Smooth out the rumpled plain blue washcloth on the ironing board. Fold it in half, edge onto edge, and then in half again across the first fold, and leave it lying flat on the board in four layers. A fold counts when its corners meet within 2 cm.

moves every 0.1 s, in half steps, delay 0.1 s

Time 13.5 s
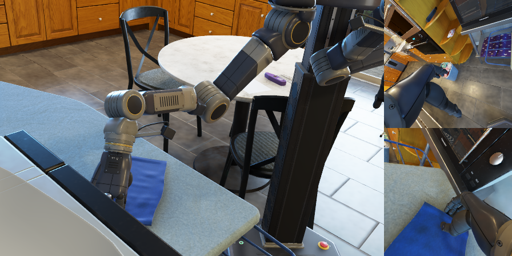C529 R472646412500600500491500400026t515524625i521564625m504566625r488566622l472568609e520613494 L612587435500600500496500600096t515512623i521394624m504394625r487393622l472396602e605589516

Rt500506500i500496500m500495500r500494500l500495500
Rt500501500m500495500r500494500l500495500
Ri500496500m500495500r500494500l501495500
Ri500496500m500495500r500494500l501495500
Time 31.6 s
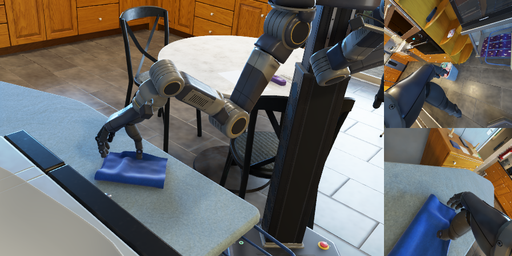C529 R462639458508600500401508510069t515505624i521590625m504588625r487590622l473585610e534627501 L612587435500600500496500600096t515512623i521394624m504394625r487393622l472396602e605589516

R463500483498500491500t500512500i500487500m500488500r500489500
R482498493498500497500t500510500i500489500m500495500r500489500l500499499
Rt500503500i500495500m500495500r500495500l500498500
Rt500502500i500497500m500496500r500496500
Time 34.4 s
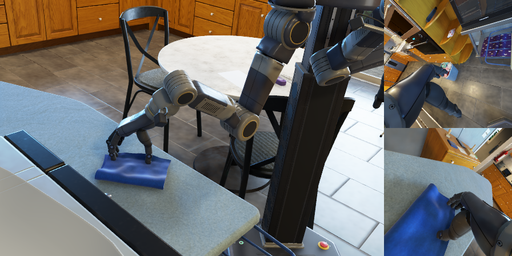C529 R471644466499600500400499510076t515501624i521592625m504592625r487593622l473593608e546635509 L612587435500600500496500600096t515512623i521394624m504394625r487393622l472396602e605589516

R501494502
R501492502
R501482502
R500468500t500501500i500498500m500498500l500496501
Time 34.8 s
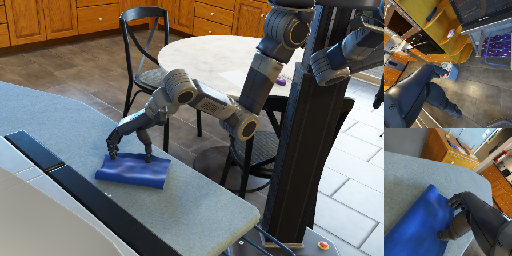C529 R470642465499600500400499510076t515501624i521592625m504592625r487593622l473594607e545634508 L612587435500600500496500600096t515512623i521394624m504394625r487393622l472396602e605589516

R487468492500500497500t500510500i500490500m500490500r500491499l500486502
R471480481498500491500t500512500i500488500m500488500r500489499l500484501
R457492472498500487500t500511500i500488500m500488500r500489500
R449500468498500487500t500510500i500495500m500495500r500490500
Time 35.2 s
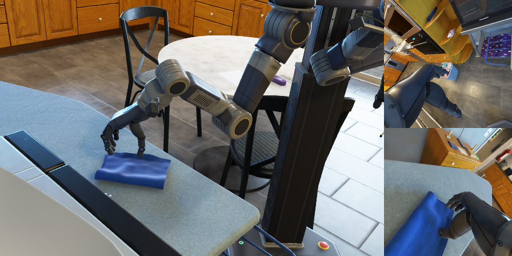C529 R463638460506600500401506510051t515513625i521579625m504579625r487581622l473577609e537629503 L612587435500600500496500600096t515512623i521394624m504394625r487393622l472396602e605589516

R454502472499500488500t500503500i500495500m500495500r500495500
R466500478498500491500t500503500i500496500m500496500r500495500
R482498489t500499500i500499500m500499500
R496498498499500498500t500507499i500497500m500499500
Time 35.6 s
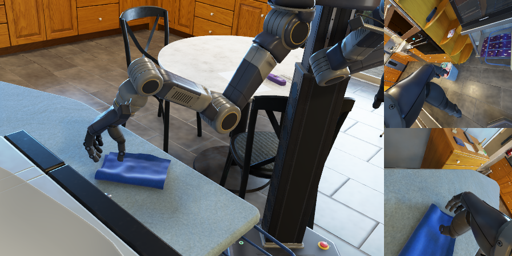C529 R457639456512599499401512510044t515516625i521575625m504575625r487576622l473577609e529623498 L612587435500600500496500600096t515512623i521394624m504394625r487393622l472396602e605589516

Rt500501500i500499500
Rt500507499i500495499m500497499
Rt500499500i500501500m500499500
R501508502i500501500e499502508
R501520502
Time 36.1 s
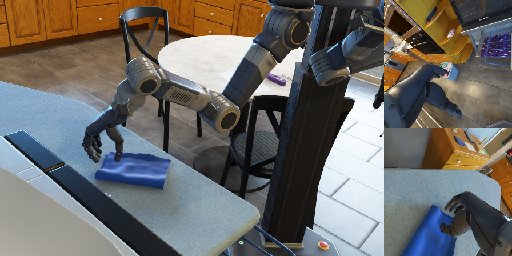C529 R456639456512599499401512510038t515521624i521573625m504574625r487575622l473577609e529623499 L612587435500600500496500600096t515512623i521394624m504394625r487393622l472396602e605589516

R502524503t500499500
R502522503
R502518503
R501514502
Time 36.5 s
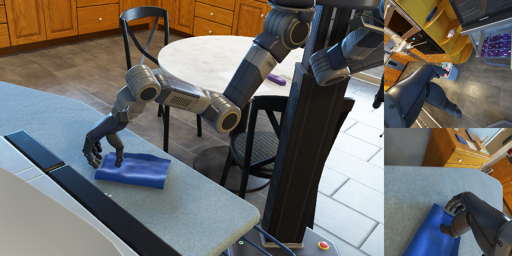C529 R457645456513599499401513510041t515519624i521574625m504575625r487575622l473577609e531625500 L612587435500600500496500600096t515512623i521394624m504394625r487393622l472396602e605589516

R501508502
hold
hold
hold
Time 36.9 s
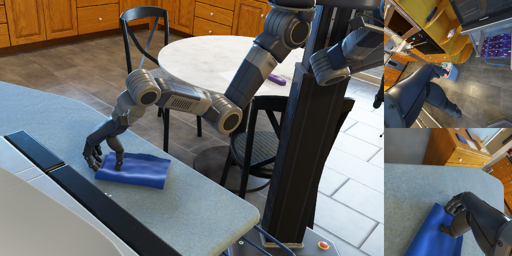C529 R456646456512599499401512510040t515519624i521574625m504574625r487575622l473577609e531625500 L612587435500600500496500600096t515512623i521394624m504394625r487393622l472396602e605589516

R504504502t500504500i500497500m500496500r500496500l500495500
Ri500496500m500495500r500495500l500494500
Rt500504500m500495500r500495500l500494500
Rt500504500i500496500m500495500r500495500l500495500
Rt500504500i500496500m500495500r500495500l500495500
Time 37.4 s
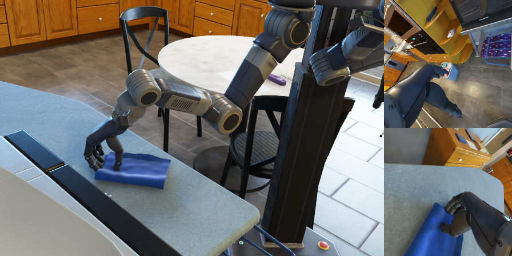C529 R456646456512599499401512510033t515522624i521571625m504569625r487569622l473570609e531625500 L612587435500600500496500600096t515512623i521394624m504394625r487393622l472396602e605589516

Rt500504500i500496500m500495500r500495500l500495500
Rt500504500i500496500m500495500r500495500l500496500
Rt500505500i500496500m500495500r500495500l500496500
Rt500505500i500496500m500495500r500495500l500496500
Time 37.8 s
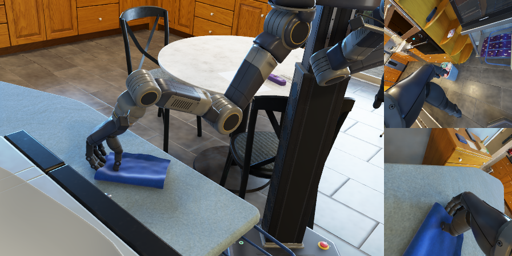C529 R456646456512599499401512510025t515525625i521567625m504563625r487563622l472564609e531625500 L612587435500600500496500600096t515512623i521394624m504394625r487393622l472396602e605589516

Rt500506500i500496500m500495500r500495500l500496500
Rt500506500i500496500m500495500r500495500l500496500
Rt500507500i500496500m500495500r500495500l500496500
R501502502t500508499i500495500m500494500r500494500l500496500
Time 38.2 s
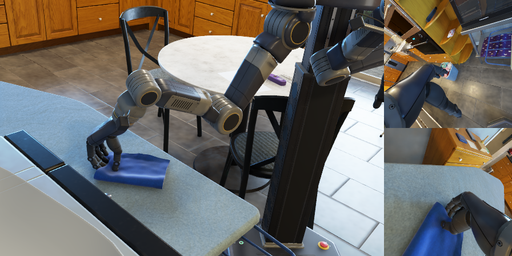C529 R457646456512599499401512510017t515528625i521562625m504557626r487557622l472559609e531625500 L612587435500600500496500600096t515512623i521394624m504394625r487393622l472396602e605589516

Rt500504499i500495500m500494500r500494500l500496500
Ri500495500m500494499r500494500l500496500
Ri500495500m500493499r500494500l500495500
Ri500495500m500494499l500495500
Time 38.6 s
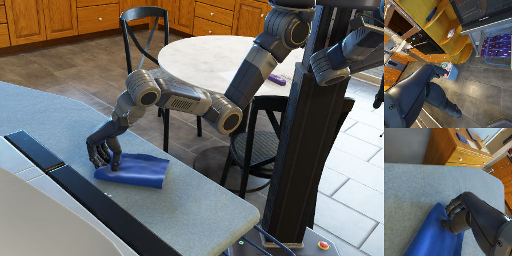C529 R457646456512599499401512510011t514528625i521557626m504552626r487550622l472554609e531625500 L612587435500600500496500600096t515512623i521394624m504394625r487393622l472396602e605589516

Ri500494499l500495500
Ri500494499
Ri500494499
Rt501504499
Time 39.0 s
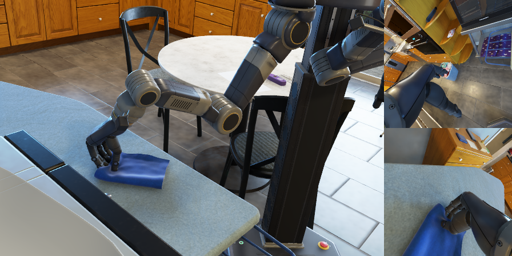C529 R456646456512599499401512510008t514528625i521552626m503549626r487547622l472549609e531625500 L612587435500600500496500600096t515512623i521394624m504394625r487393622l472396602e605589516

Ri500495499
Rt501511498i500497499m501497499
Rt502522494i499492496m501494497
Rt504532488i498486493m501491495
Rt504533486i498485493m501490494
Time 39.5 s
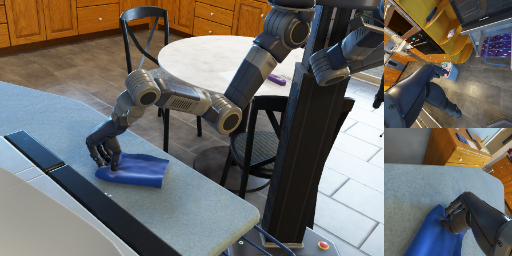C529 R456646456512599499401512510003t514531625i521549625m504549626r487547622l472549609e531625500 L612587435500600500496500600096t515512623i521394624m504394625r487393622l472396602e605589516

R502500503
R508486504t505531487m502490495
R511470502t504531487
R514458499
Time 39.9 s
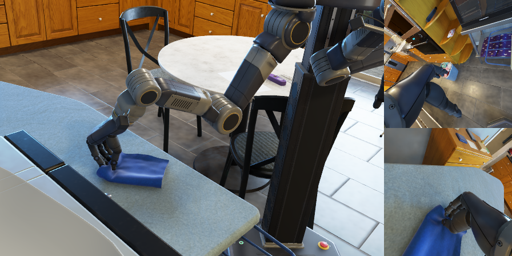C529 R457644456512599499401513510000t515534624i523549625m503548626r487547622l472549609e531624499 L612587435500600500496500600096t515512623i521394624m504394625r487393622l472396602e605589516

R520458500500500503500t503530487i496485493
R533464501502500509500
R546472498501500514500
R552478496501500519500i499483493
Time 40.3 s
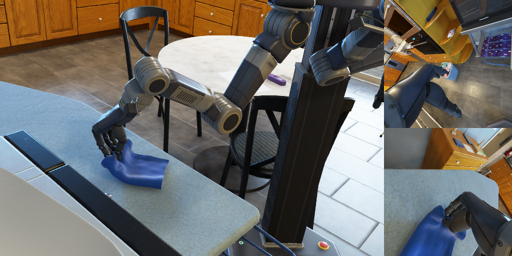C529 R463636455507600499401507510000t514536624i520550625m502548626r487547622l472549609e533626500 L612587435500600500496500600096t515512623i521394624m504394625r487393622l472396602e605589516

R552480496503500520500t504530487
R546482496503500518500
R538486497502500513500
R523492501i500483492
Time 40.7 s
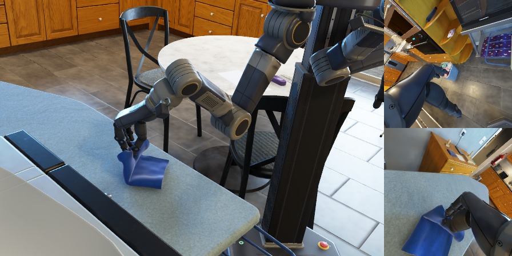C529 R473632454493600501401493510000t514536624i520550625m502548626r487547622l472549609e540631502 L612587435500600500496500600096t515512623i521394624m504394625r487393622l472396602e605589516

hold
hold
hold
R508502504500496510500
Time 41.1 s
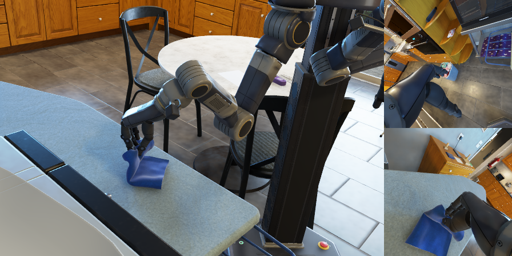C529 R474631454492600501401492510000t514536624i520551626m502549626r487547622l472549609e541631502 L612587435500600500496500600096t515512623i521394624m504394625r487393622l472396602e605589516

R514508505501494519500
R516510505501494522500
R518510507501492522500
R516512505501492519500
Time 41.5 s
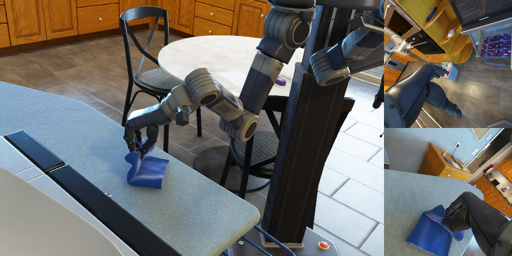C529 R476633455478598501402478505000t514537624i520551626m502549626r487547622l472549609e549635508 L612587435500600500496500600096t515512623i521394624m504394625r487393622l472396602e605589516

R515514504500494517500
R517516503499494516500
R518516501499494516500t504529487
R520518500499494516500
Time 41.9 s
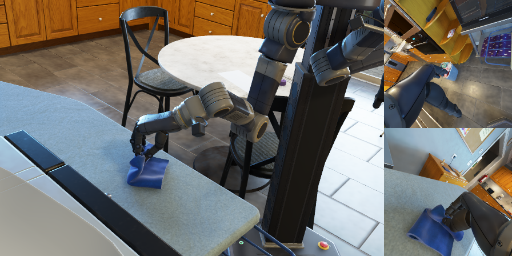C529 R479637455466594500406466500000t514537624i520551626m502549626r487547622l472549609e558638514 L612587435500600500496500600096t515512623i521394624m504394625r487393622l472396602e605589516

R521518502501494514500
R520520500500494510500
R517522500
hold
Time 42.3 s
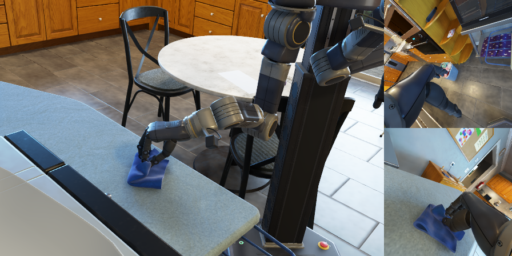C529 R483641455458591498409458496000t514537624i520551626m502549627r487547622l472549609e565639519 L612587435500600500496500600096t515512623i521394624m504394625r487393622l472396602e605589516

R504504502
hold
hold
Rt504525489i500484493m503491495r500501500l500501500
Rt502512495i501496497m501502497r500507500l499506501
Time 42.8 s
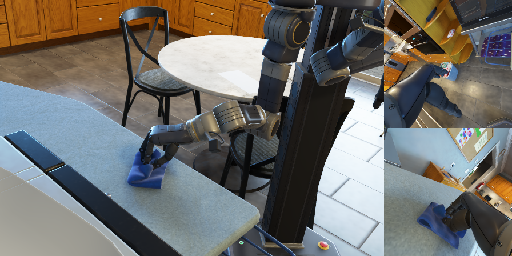C529 R483642455458591498410457496000t514537624i519551626m503550627r487547622l472549609e566639519 L612587435500600500496500600096t515512623i521394624m504394625r487393622l472396602e605589516

Rt501497500i502509501m501512499r500518502l499516501
Rt500491501i502513501m500511500r499517500l501513500
Rt500488501i501515500m501513499r501512500l501512500
R500500503t500491501i500511498m501510499r501504499l501506499
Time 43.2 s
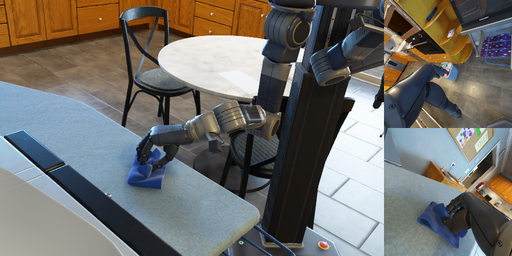C529 R483642455458591498409458496017t515531624i521563626m504562626r487564622l472564610e566639519 L612587435500600500496500600096t515512623i521394624m504394625r487393622l472396602e605589516

Rt500497500m500504499
Ri500499499
R507488502t500492500i500505500m500506500r500509500l500509500
R514470502t500491500i500506501m500508500l500509500
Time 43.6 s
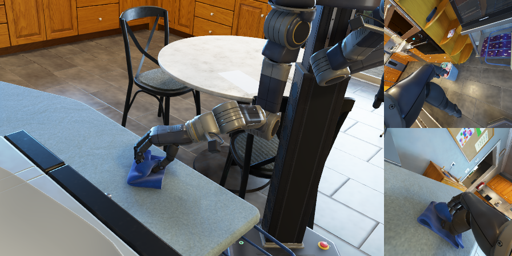C529 R484642455458591498409458496026t515527624i521568625m504568625r488567622l472569609e566639519 L612587435500600500496500600096t515512623i521394624m504394625r487393622l472396602e605589516

R516458501i500506501l500508500
R517454500
R512462496499502496500
R498480491499506486500
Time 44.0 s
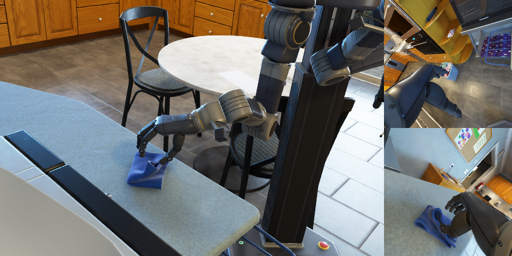C529 R487633454459591498409459497041t515519624i521574626m504575625r488574622l472577609e562639516 L612587435500600500496500600096t515512623i521394624m504394625r487393622l472396602e605589516

R489492485499508478500e441486464
R486498481499508476500
R484500482499508476500
R486500481499508476500
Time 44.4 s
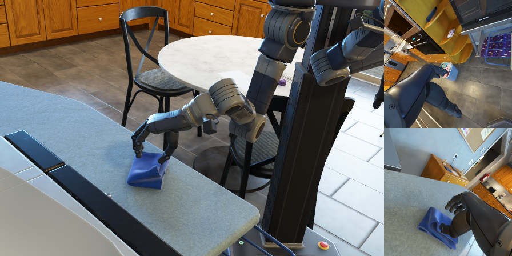C529 R484633450476597500403476503041t515519624i521574626m504575625r488574622l472577609e550635508 L612587435500600500496500600096t515512623i521394624m504394625r487393622l472396602e605589516

R484500482499508476500
R487500482499506476500
R489500485499506478500
R490500490498506484500
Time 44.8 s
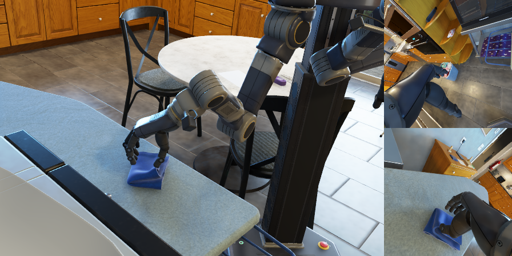C529 R481634446494600501401494508041t515519624i521574626m504575625r488574622l472577609e541630499 L612587435500600500496500600096t515512623i521394624m504394625r487393622l472396602e605589516

R495500494498504491500
hold
hold
hold
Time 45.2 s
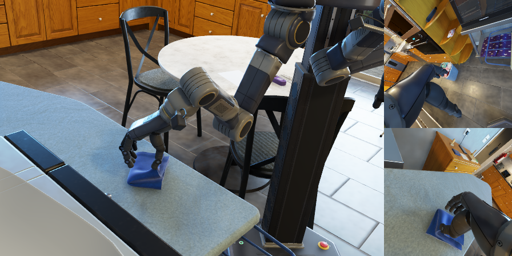C529 R481634445498600500401498510041t515519624i521574626m504575625r488574622l472577609e540629498 L612587435500600500496500600096t515512623i521394624m504394625r487393622l472396602e605589516

R502516509
R501532512
R502532509
R502526506
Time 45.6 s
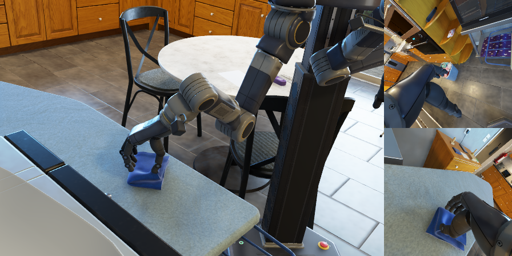C529 R481640446498600500401498510041t515519624i521574626m504575625r488574622l472577609e542631500 L612587435500600500496500600096t515512623i521394624m504394625r487393622l472396602e605589516

R502524503
R502522503
R502512503
hold
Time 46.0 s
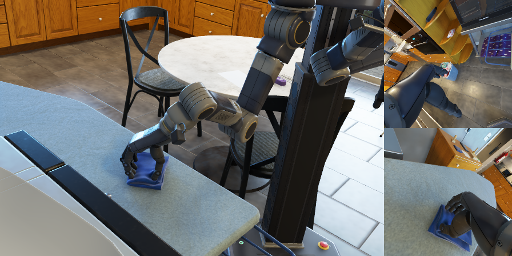C529 R481644446498600500401498510041t515519624i521574626m504575625r488574622l472577609e544632502 L612587435500600500496500600096t515512623i521394624m504394625r487393622l472396602e605589516

R501502502m500500501
hold
R501498502t500500501
R501476502
R502452503t500496501i500505500m500504500r500505500l500504500
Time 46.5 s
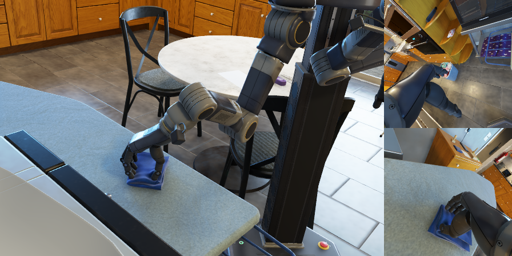C529 R481642446498600500401498510041t515519625i521574626m504575626r488574622l472577609e543632501 L612587435500600500496500600096t515512623i521394624m504394625r487393622l472396602e605589516

R506442505500496500500t500486500i500513500m500513500r500512500l500513500e473486487
R510442507500492500500t500486500i500514500m500514500r500513500l501511500
R513450515500482500500r500511499
R520460520500472500500t500496499l501503499
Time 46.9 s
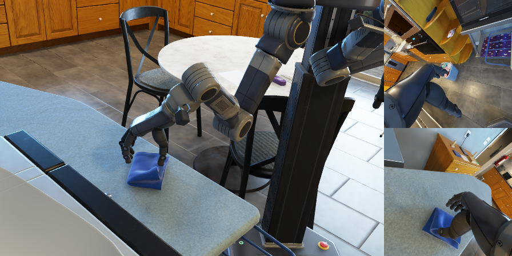C529 R483629448498600500400498500069t515505625i521588626m504589626r488589622l473589609e539630499 L612587435500600500496500600096t515512623i521394624m504394625r487393622l472396602e605589516

R525466524502466499500
R526466525502466499500
R526468525499466498500
R525468527499466498500
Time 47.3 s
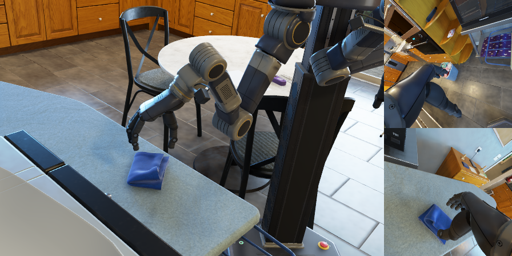C529 R487623453498600500403499477070t515505624i521589626m504589626r488590621l473591608e540631503 L612587435500600500496500600096t515512623i521394624m504394625r487393622l472396602e605589516

R525468527500466500500
R526468525500466500500
R526468525500466497500
R525466524500466497500e479490508
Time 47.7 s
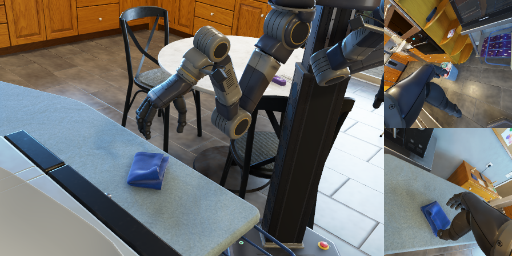C529 R493616458499600500412499452070t515505624i521589626m504589626r488590621l473591608e538630505 L612587435500600500496500600096t515512623i521394624m504394625r487393622l472396602e605589516

R521470522500472500500e469488523
R517472517498476501500e447480556
R516480515499480498500e443474571
R513486518500484497500e462478553
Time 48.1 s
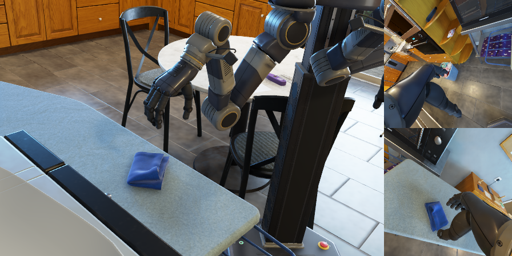C529 R497610462499600500424499435070t515505624i521589626m504589626r488590621l473591608e528626515 L612587435500600500496500600096t515512623i521394624m504394625r487393622l472396602e605589516

R511490512502488499500e482488523
Re493496508
hold
hold
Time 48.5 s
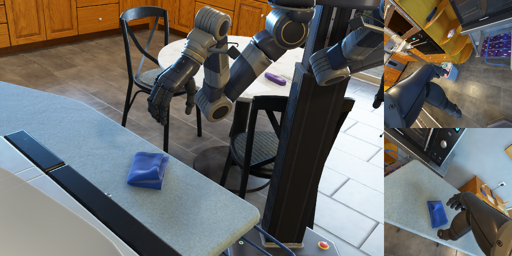C529 R498609463499600501427500431070t515505624i521589626m504589626r488590621l473591608e526625518 L612587435500600500496500600096t515512623i521394624m504394625r487393622l472396602e605589516

hold
hold
hold
hold
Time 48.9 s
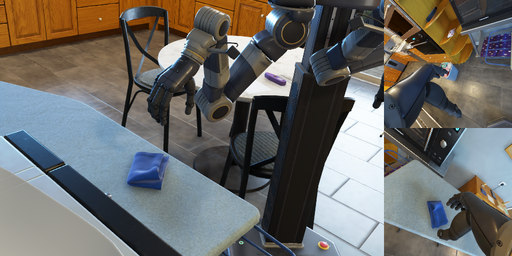C529 R498609463500600500427500432070t515505624i521589626m504589626r488590621l473591608e526625518 L612587435500600500496500600096t515512623i521394624m504394625r487393622l472396602e605589516

hold
hold
hold
hold
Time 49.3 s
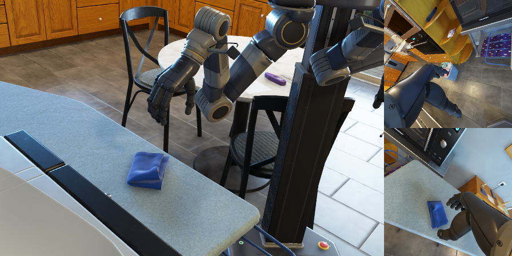C529 R498609463500600500427500432070t515505624i521589626m504589626r488590621l473591608e526625518 L612587435500600500496500600096t515512623i521394624m504394625r487393622l472396602e605589516

hold
hold
hold
hold
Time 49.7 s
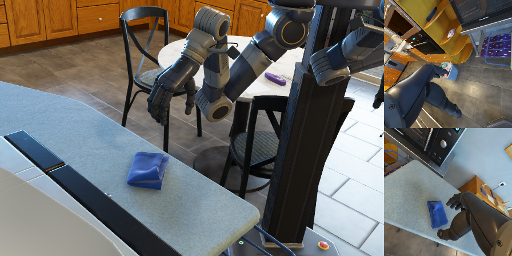C529 R498609463500600500427500432070t515505624i521589626m504589626r488590621l473591608e526625518 L612587435500600500496500600096t515512623i521394624m504394625r487393622l472396602e605589516

done
